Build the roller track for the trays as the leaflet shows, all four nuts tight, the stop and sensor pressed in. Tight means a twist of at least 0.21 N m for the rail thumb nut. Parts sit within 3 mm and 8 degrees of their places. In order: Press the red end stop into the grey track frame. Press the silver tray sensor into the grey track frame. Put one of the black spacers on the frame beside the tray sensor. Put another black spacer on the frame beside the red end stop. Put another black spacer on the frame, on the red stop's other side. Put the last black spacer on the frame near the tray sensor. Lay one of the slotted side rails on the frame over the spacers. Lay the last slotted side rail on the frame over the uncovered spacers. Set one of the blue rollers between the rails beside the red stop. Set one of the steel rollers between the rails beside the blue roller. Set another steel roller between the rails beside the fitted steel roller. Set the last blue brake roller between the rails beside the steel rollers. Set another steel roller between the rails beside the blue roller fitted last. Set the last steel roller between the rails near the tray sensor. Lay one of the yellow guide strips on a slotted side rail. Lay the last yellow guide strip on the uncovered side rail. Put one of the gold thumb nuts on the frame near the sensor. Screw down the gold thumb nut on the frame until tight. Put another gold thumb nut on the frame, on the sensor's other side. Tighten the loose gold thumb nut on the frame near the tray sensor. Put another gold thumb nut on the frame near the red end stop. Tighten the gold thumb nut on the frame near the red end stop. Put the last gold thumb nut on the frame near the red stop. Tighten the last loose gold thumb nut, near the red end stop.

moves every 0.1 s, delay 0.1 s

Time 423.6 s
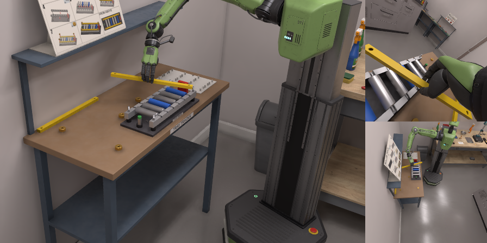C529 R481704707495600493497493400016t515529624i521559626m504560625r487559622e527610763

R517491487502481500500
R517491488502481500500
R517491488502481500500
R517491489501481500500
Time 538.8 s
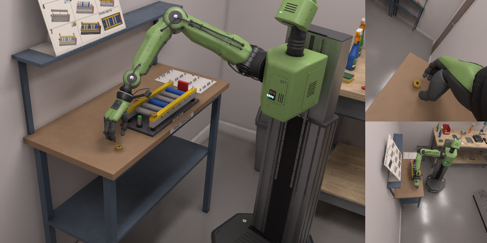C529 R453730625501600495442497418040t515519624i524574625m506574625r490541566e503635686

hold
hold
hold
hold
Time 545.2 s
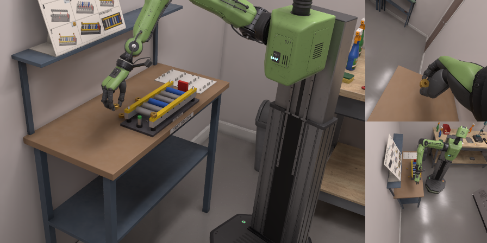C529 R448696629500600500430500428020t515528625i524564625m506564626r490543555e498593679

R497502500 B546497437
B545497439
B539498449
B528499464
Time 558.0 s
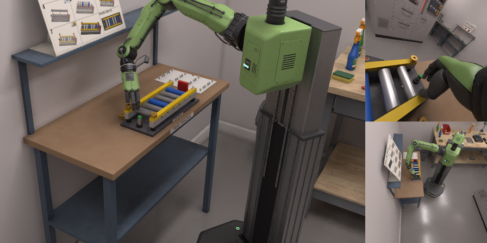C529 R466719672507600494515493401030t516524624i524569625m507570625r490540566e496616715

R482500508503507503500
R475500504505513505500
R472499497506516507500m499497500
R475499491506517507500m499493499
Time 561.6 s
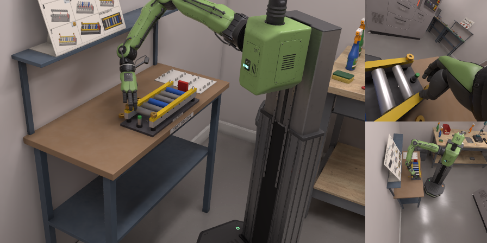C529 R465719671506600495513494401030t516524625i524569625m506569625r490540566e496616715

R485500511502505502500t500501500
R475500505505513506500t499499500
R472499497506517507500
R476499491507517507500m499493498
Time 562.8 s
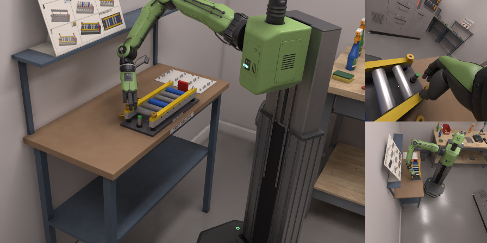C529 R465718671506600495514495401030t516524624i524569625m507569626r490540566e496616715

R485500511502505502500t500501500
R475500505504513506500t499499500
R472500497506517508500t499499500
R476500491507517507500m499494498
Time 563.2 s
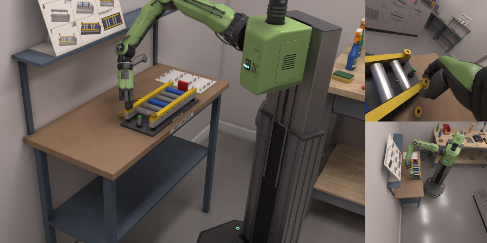C529 R457718674500600500499500400033t516524624i525574626m507571626r490540566e497616715

R486499487505512504500
R502500485
R516500489498495499500m500501500
R526500496495486496500
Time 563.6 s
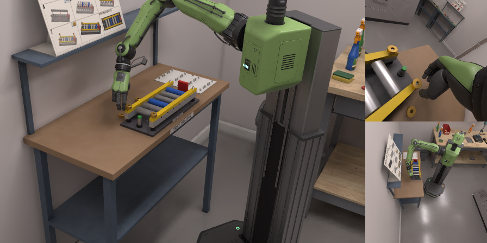C529 R455718669498600504491503400031t513523624i524569625m506569625r490540566e496613713

R528501504493482493500
R526501510494484492500t507505500
R518499510495488494500t508509500
R508498505498494497500t502503500
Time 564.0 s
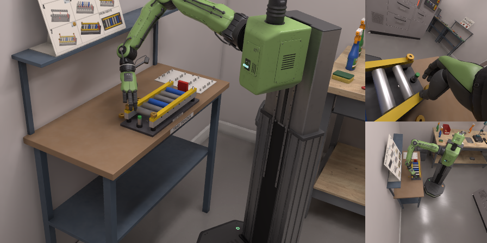C529 R465718671506600495514494401030t516524625i524569625m506570625r490540566e496616715

hold
Rt499499500
hold
R498500503500501500500t499499500
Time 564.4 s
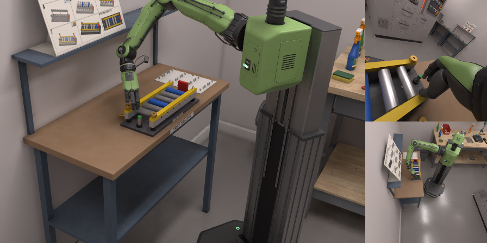C529 R466718671508600495515493401029t516525625i524569625m506570625r490540566e496616715

R491501508501503501500
R483502509503507503500
R475501504505513506500
R472500497506517508500t500496500i500504500m500501499
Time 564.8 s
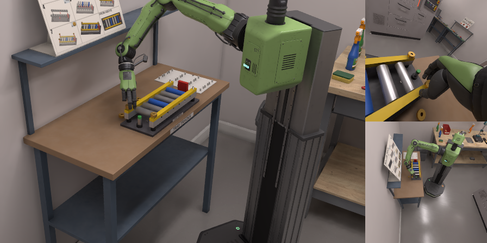C529 R460719674503600498505498400033t515524625i524570626m507576627r490540566e496616715

R476499491506517507500
R487499490504510504500i498499499
R505500494499498500500
R516500499496491498500
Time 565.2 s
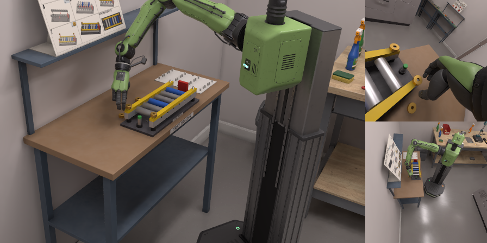C529 R454719672498600503492503400037t515521625i523573625m507573625r490540566e496614714

R516500501496491497500
R510500501498494498500
Ri501500500
hold
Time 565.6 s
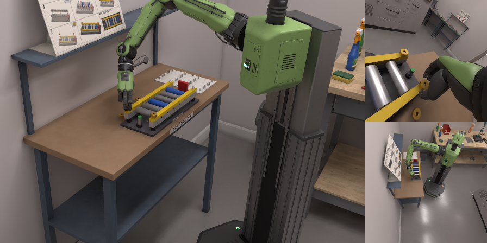C529 R459719672501600499502499400038t515520625i523574625m507573625r490540566e496615715

hold
hold
hold
R501499500502489501500
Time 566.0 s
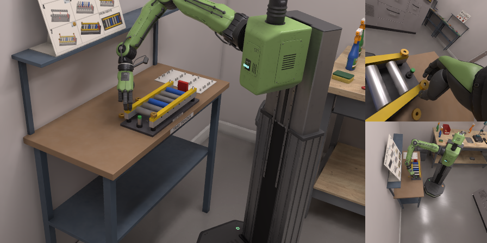C529 R459719672501600499502499400038t515520625i524573625m507573625r490540566e496615715

R502498500503478502500
R502499499504474503500
R502501498503476503500t500505500i500496500m500497500
R502502498502485502500m500496500
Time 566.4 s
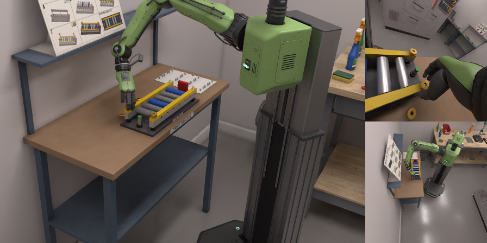C529 R460719671497600503535504406036t515521625i524573625m507573625r490540566e491613706

Rt500505500i500495500m500496500
Rt500502500i500496500m500496500
R500499500t500500499i500496500m500496500
Ri500495500m500496500
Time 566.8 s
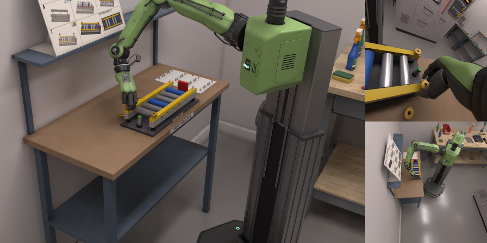C529 R460719671496600504539505408027t515525625i524567625m507567625r490540566e490613704

Rt500499500i500495500m500496500
Ri500495500m500496500
Ri500495500m500496500
Ri499500500m500498500
Rt501515497i498494498m499495498r500500499
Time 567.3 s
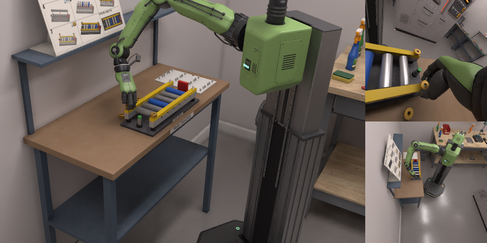C529 R460719671496600504539505408024t515523625i524562626m507563625r490540566e490613704

Rt502527492i498488496m499489495r500500497
R500500501500502500500t503535486i497483493m499484492
R500500500499509499500t503535485i497482492m499483491r500500497
R500500499498516499500t503535485r500500497
R499500500498519498500t504536484i497482492m500482491
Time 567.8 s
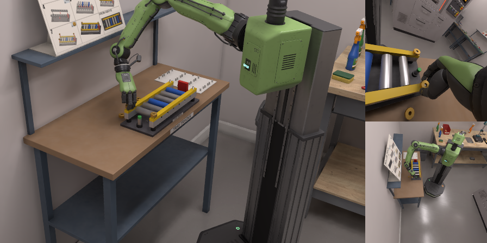C529 R460719671497600503531504405018t515527624i524559625m505562625r490540562e492613708

R499500500497520497500i497483493m500482491r500500497
R499501499497520497500
R499501500497520496500t507536484i496484493m498480490r500501497
R499501500496520495500
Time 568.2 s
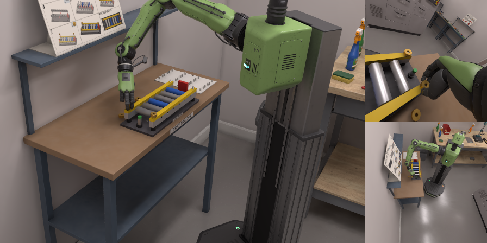C529 R460719671501600499502499400017t512528624i525558624m506563625r490540559e497616716

R498501500496520494500
R498500500496519493500t510536484r500501498
R497500500496519493500
R497500500496519492500
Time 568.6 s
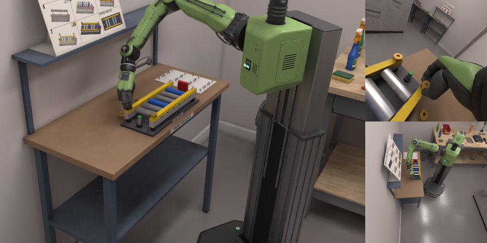C529 R460719671509599492474495404018t510528623i524559625m508564625r490542556e501619722

R497500501497517492500t512536484r500501500
R498501500498511495500
hold
Rt514536484i497483493
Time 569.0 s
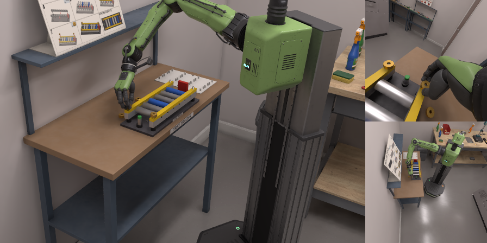C529 R459719671516598486455494411018t510528623i524559625m508563625r490543556e503621724

hold
Rt511528491i497487495m498484493
Rt503510498i498496498m499495498
Rt499499500i499501500m500501500
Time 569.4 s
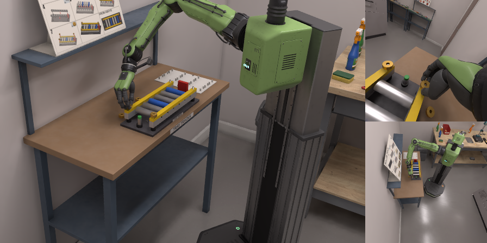C529 R459719671515598486455494411019t511527624i524559625m507563625r490543556e503621724

Rt499498500i500502500m500502500
Rt500498499i500503500m501503500
Rt500497499i500504500m501504500
Rt502493500i500511500m500508500r500498504
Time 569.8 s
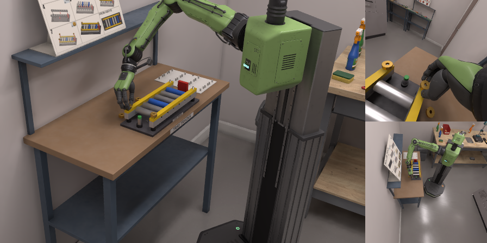C529 R459719671515598485455494411026t510524623i524563625m508567625r490543556e503621724

Rt503495501m499506500r500497506
Rt504498501m498504500r500498507
Rr500500505
R500499500500498500500r500500504
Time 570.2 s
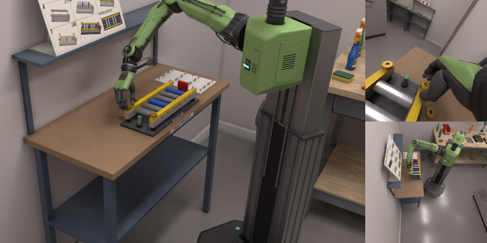C529 R459719671515598485455494411038t514519624i524572625m506573625r490540564e503621724

R501498501502488503500t501501500
R502498502505477507500
R502499502506472509500
R501500500506472508500
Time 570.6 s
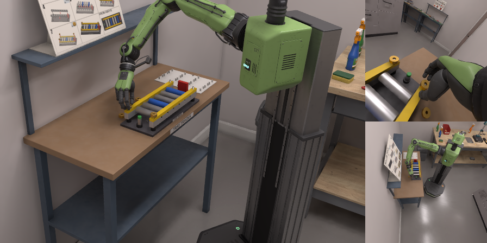C529 R460719672510599495482497402037t515520624i524573625m506573625r490540566e499617719

R501499499505472508500i499501500
R502499498503472507500
R502500498503472506500
R501501497502474506500t500503500i500497500m500496500
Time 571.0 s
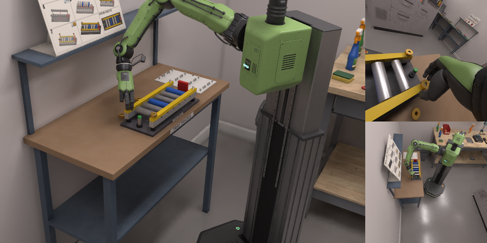C529 R460719672500600503523503403038t515520624i523573625m506573625r490540566e492613709

R501501497501483504500t500504500i500496500
Rm500496500
Rt500503500i500496500m500496500
Rt500503500m500496500
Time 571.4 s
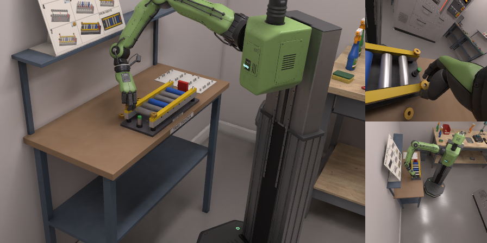C529 R460719671496600504537505407029t515524624i523569625m506568625r490540566e491613705

Rt500503500i500496500m500496500
Rt500504500i500496500m500496500
Rt500499500m500496500
Ri500496500m500501500
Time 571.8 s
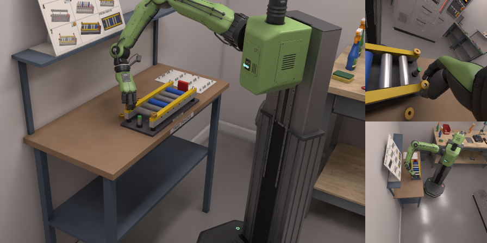C529 R460719671496600504537505407024t515524624i523563625m506564625r490540566e491613705

Ri500496500m500501500
Ri500496500
Rt501506499i500498499m500497499
Rt501517496i499494498m500492497r500500498
Rt502519495i499492497m500491497r500500497
R500500500500501500500t501520495i498491497m499491497r500500497
R500500499500506499500t502523493i498489496m499489496r500500497
R500500499499511499500t502526491i498487495m499487494r500500497
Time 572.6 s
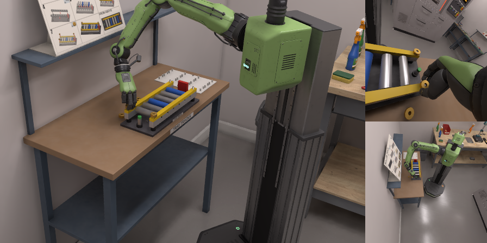C529 R460719671496600504536505407020t515527624i523561625m506563625r490540563e491613706

R500500500498514499500r500500497
R500500500498515498500i498489496r500501497
R500500500498515498500t505526491r500501497
R500501499498514498500t507530488i497487495m500485493
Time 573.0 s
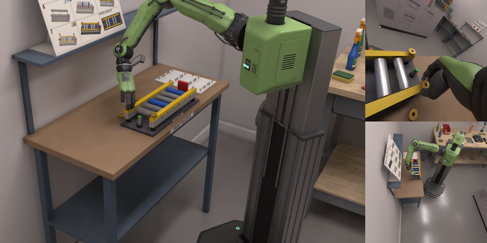C529 R460719671499600502516502401019t512528624i524560624m506563625r490541559e494614712

R499500499498514497500t508533486i497486494m499484492r500501498
R499500500497515497500t510537484i497484494m499482491
R499501500497515497500r500501499
R499500499497514496500t512536484r500501499
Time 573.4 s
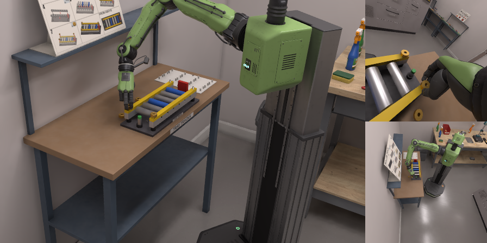C529 R460719671503600497495498400017t509529623i523559624m506563625r490542556e498617717

R498500499497514495500t514536484i497485493m499481491
R498500500497514495500
R498500500497514495500
R498500500498514494500t516536484m497480490
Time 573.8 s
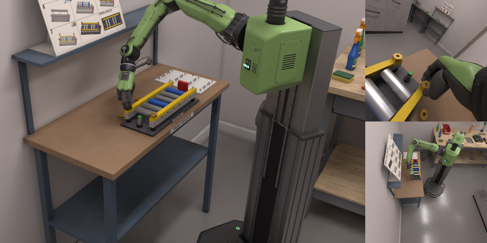C529 R460719671509599492475494403017t508529623i524559624m508564625r490543556e501619721

R498501500498514494500
R498501500497513494500t518536484i497484493
R498500499498509496500
hold
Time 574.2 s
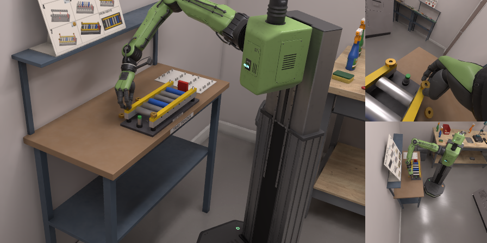C529 R460719671515598486458494410017t509529623i524560625m503563625r490543556e502620723

Rt517536483i496482492m503483491
hold
Rt514528490i497486494m501487494
Rt504510498i499494498m498495498
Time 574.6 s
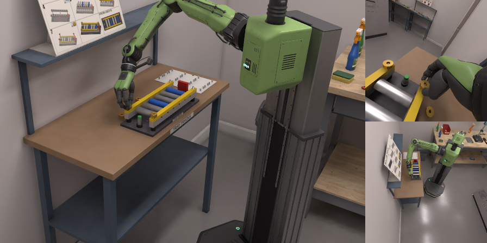C529 R459719672515598486456494410018t512528623i523562625m507562624r490543556e502620723

Rt498500500i501499500m497501500
Rt498499499i500500499m498503500
R502501499t500498499i500502499m499504500
Rt501497500i500504500m499505501
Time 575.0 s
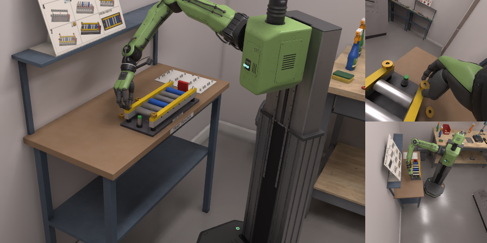C529 R459719671515598486456494410022t509525623i524562625m503563624r490543556e503621724

Rt504494501i500510501m501508501r500498504
Rt505494501m502507501r500497506
Rt504497501m503505500r500498508
hold
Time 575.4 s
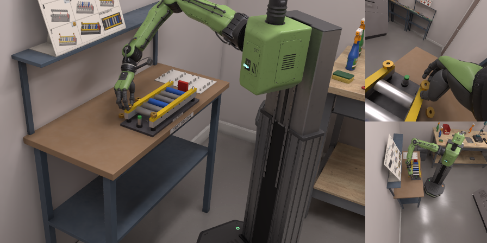C529 R459719671515598486456494410037t513520624i524572625m504572625r490540560e503621724

R500499500500498501500t501501500r500500504
R501499501502489504500t501501500m501501500
R502498501505479507500
R501498501506474508500
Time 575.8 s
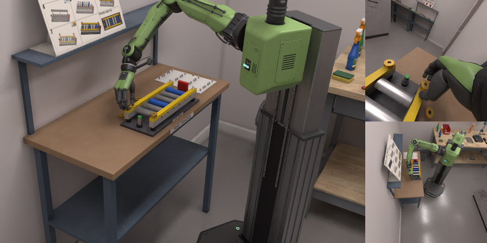C529 R460719672513599489466494406037t515520624i524573625m506573625r490540566e500619721

R501499500505474508500
R502499499504474507500
R502500499504474506500
R501500498503474506500
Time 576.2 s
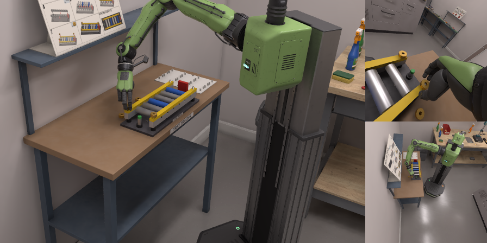C529 R460718672504600500505500400037t515520624i524573625m506573625r490540566e494614712

R501501496502476506500t500504500i500495500m500496500
R501501497501485504500t500505500
Ri500494500m500496500
Rt500504500i500494500m500496500
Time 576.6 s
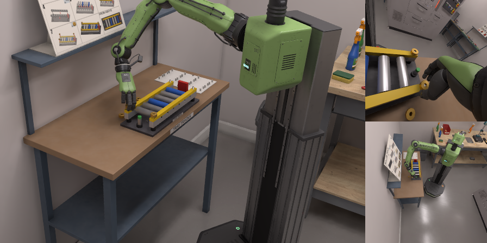C529 R460719671496600503533505406030t515524624i524568626m506570625r490540566e491613707

Rt500499500i500494500m500496500
Ri500494500m500496500
Ri500494500m500496500
Ri499499500m500496500
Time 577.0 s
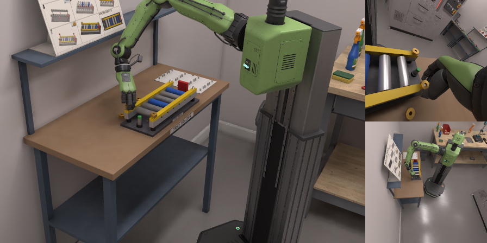C529 R460719671496600503532504406025t515523624i524562626m506565625r490540566e491613707

Rm500495500
Rm500495500
Rt501513498i499491498m500495498r500500499
Rt503527492i498484495m499489494r500500497
Rt504539484i497478491m499483490
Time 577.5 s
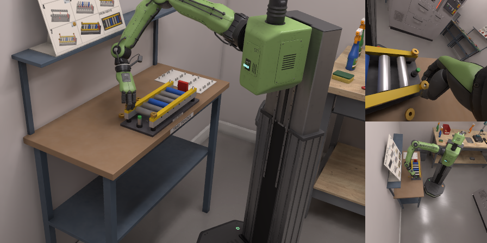C529 R460719671496600503532504405020t515525624i524560626m506562625r490540565e491613707

Rt504536485i496481491m499484491r500500497
R500500500500501500500t503527490i495486494m499488494r500500497
R500500500500505499500t504530488i494485493m499486493
R500500500499510499500t504528490i497484494m500487494r500500497
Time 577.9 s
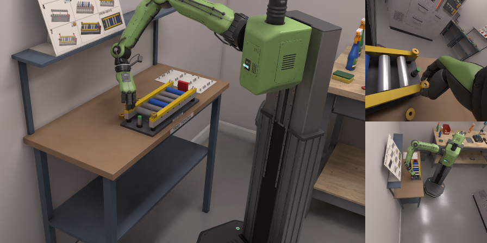C529 R460719671497600503531504405018t514527624i524559625m506562625r490540561e492613707

R499500500498513499500t506531488i496482493m500484493
R500500500498514498500t507535485i495481491m499482491r500501497
R500501500498514498500t508537484i494481491m498481491
R500501500498513498500t510537484m497480490
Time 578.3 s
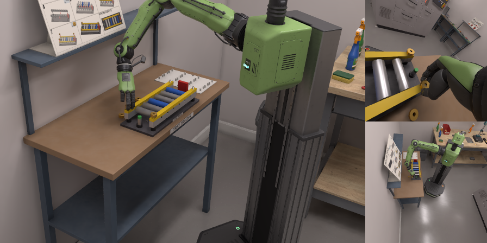C529 R460719671499600501513501401017t511527624i526557625m508563625r490541558e495615713

R499500500498513497500r500501499
R495500500498513497500
R493500501498513498500t499529487m503480490r500501499
R492500504498514497500t496515492i501482493m503482492r500502499
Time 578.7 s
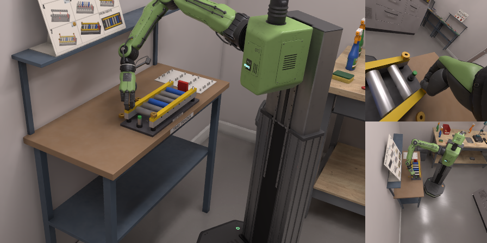C529 R462719670504600497495497400000t524549617i519552623m503558624r490542556e498617717

R492500505498514497500t496516491m500483492
R493500505498513497500t496518491i500482493m496482492
R493501506498513496500t496519489i499480491m495481491
R493501506498512496500t496520489m497480490
